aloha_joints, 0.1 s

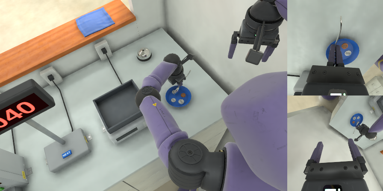R joints 135 -9 -86 46 -57 115 -117, 322 66 419, 0 0 -100, 0 100 0, 68. L joints 77 46 -88 61 91 -67 -25, 453 262 53, 13 -14 -98, -62 -78 3, 2. Torso joints 406. Camera -67 166 827, 46 27 -85, 27 -95 -15
[1.352, 0.807, -1.540, 1.069, 1.590, -1.162, -0.430, 0.03, 2.356, -0.150, -1.502, 0.796, -0.989, 2.007, -2.037, 1.00, 0.406]

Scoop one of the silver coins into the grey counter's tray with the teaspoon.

[1.362, 0.828, -1.562, 1.145, 1.529, -1.140, -0.357, 0.00, 2.356, -0.149, -1.502, 0.795, -0.990, 2.007, -2.039, 1.00, 0.406]
